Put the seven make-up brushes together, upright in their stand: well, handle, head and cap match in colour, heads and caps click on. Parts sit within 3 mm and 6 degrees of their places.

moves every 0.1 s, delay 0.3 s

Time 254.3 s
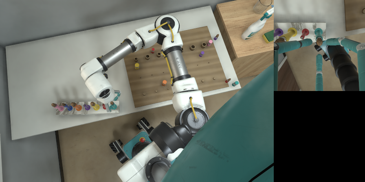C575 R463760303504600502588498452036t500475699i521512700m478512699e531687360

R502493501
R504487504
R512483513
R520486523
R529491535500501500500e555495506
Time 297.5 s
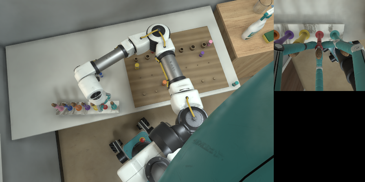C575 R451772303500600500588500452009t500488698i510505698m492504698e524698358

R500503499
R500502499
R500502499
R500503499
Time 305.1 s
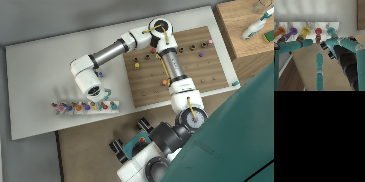C575 R453756305500600500588500452033t500477699i520511700m480512699e528689360

R535501554501499499500
R535501553m499501500
R536500552501499499500
R538500552e560498495
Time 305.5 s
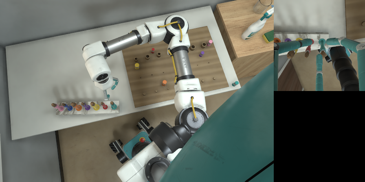C575 R464755321500600500588500453039t500474700i522513700m478513700e548689362

R540500551501499500500
R541500551
R541499550501499500500
R541499549501499500500
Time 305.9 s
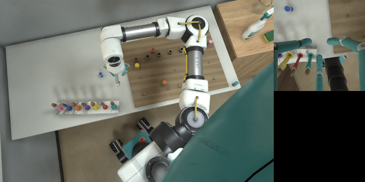C575 R477755339500600501589500454040t500474700i523513700m477513700e568689360

R542500548e545497484
R541500548501499499500
R540499548501499499500
R540499548501498500500
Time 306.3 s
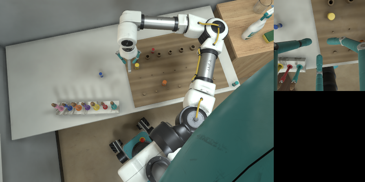C575 R491755357500600501589501455040t500474700i523513700m477513700e585689355

R541500548
R542502547501499500500
R541505546
R537517541501499499500
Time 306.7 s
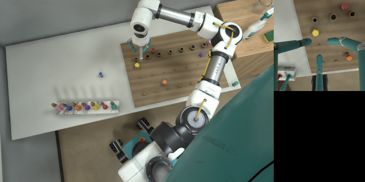C575 R506756373500600501590501456040t500474700i523513700m477513700e596688350

R531531535
R521547523502499500500
R512556513502499500500e504509497
R504555504
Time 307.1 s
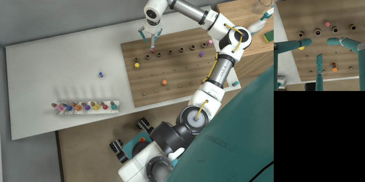C575 R520759389500600501590500457040t500474700i523513700m477513700e602690346

R501548499501499500500
R499537498
R500527498
R499514499
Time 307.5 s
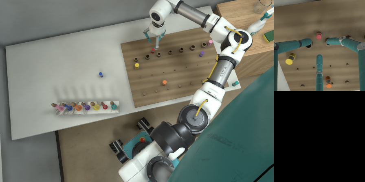C575 R524778394500600502591501458040t500474700i523513700m477513700e602693346

hold
hold
R500499498
hold
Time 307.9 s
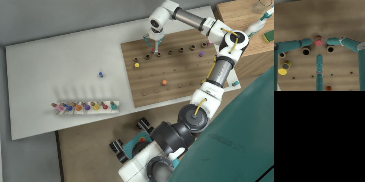C575 R524787394500600503591501459040t500474700i523513700m477513700e602695346

hold
R500501498
R500503498
R500506498
R500508498
R499510498
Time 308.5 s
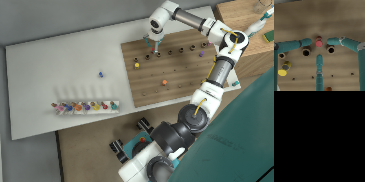C575 R524788394500600503591501459040t500474700i523513700m477513700e602695346

R499511498
R499512498
R500512498
R500512499
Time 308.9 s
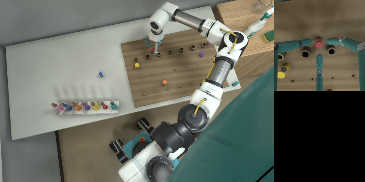C575 R524791394500600503591501459040t500474700i523513700m477513700e601696347

R500512499
R499512499
R499511499
R499509499
